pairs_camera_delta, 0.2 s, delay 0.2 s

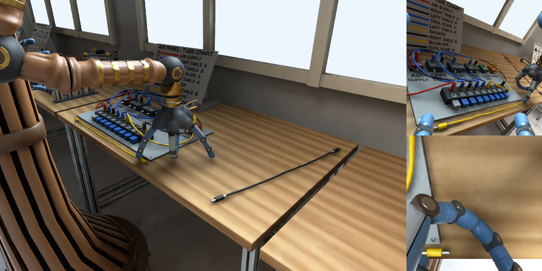R -94 65 961, 1 90 44, 0 44 -90, 0, tips 0 -7 162, 121 0 175, 0 7 162, -121 0 174. L -663 -279 1168, 98 -10 16, 4 -71 -70, 195, tips 0 110 179, 110 0 179, 0 -109 179, -109 0 179. Camera 505, 0 -90 -44

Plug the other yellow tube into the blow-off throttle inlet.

R: position x=+31 y=+11 z=-23 rotation rx=-0.1 ry=+0.1 rz=-0.1 thumb thumb_x=+0 thumb_y=+2 thumb_z=-2 index index_x=+0 index_y=+0 index_z=+0 middle middle_x=+0 middle_y=-4 middle_z=-3 ring ring_x=+0 ring_y=+0 ring_z=+0 | L: position x=+0 y=+0 z=+0 rotation rx=-0.1 ry=+0.0 rz=+0.0 thumb thumb_x=+0 thumb_y=+1 thumb_z=+0 index index_x=+0 index_y=+0 index_z=+0 middle middle_x=+0 middle_y=+0 middle_z=+0 ring ring_x=-1 ring_y=+0 ring_z=+0
